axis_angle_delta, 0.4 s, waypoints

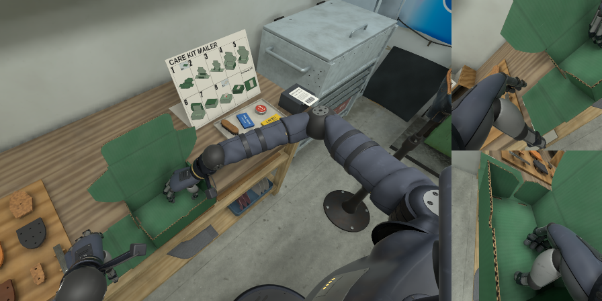R 566 -11 838, 1 1 -100, 60 80 1, 54, tips 14 14 124, 21 83 125, 4 83 126, -12 83 122, -27 85 109. L 524 257 924, 7 -1 -100, -99 14 -8, 96, tips 15 12 123, 21 -105 125, 4 -106 125, -12 -107 122, -28 -105 102. Base. Camera 205 178 1578, 44 -46 -78, -69 -72 4

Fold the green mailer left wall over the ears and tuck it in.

right position: 0.2 -0.1 -1.9; rotation: 0.81 0.05 -0.58 1.0; gripper: 3.9; thumb: 0.4 0.7 0.1; index: 0.0 -0.1 -0.1; middle: 0.0 0.0 0.0; ring: 0.0 0.0 0.0; little: 0.0 0.0 0.0
left position: 0.4 0.0 -0.3; rotation: -0.19 0.98 0.00 0.3; thumb: 0.0 0.0 0.0; index: 0.0 0.0 0.0; middle: 0.0 0.0 0.0; ring: 0.0 0.0 0.0; little: 0.0 -0.1 0.0
base: 0.0 0.0 0.0
